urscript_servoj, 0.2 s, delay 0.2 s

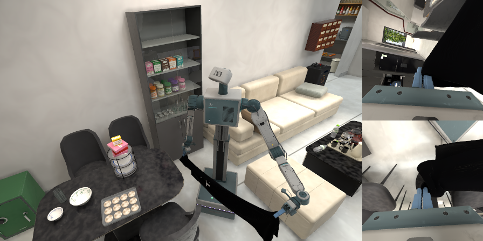R joints -56 16 109 -14 -44 -112, 70 -380 750, 21 -27 -94, 71 70 -4, 3. L joints 28 31 55 101 -68 -164, 721 409 1020, 60 -75 -28, -34 8 -94, 3. Torso joints 915. Camera 1448 114 2162, -79 -28 -55, -28 96 -8
servoj([-0.9833, 0.2761, 1.9099, -0.2375, -0.7759, -1.9515]) # right
rq_move(249) # right
servoj([0.4918, 0.5373, 0.9602, 1.7578, -1.1923, -2.8662]) # left
rq_move(248) # left
set_torso([0.915])

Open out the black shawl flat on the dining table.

servoj([-1.0187, 0.1695, 1.8728, -0.7711, -0.6400, -1.6123]) # right
rq_move(255) # right
servoj([0.5336, 0.5170, 0.9421, 1.7278, -1.1998, -2.8605]) # left
rq_move(254) # left
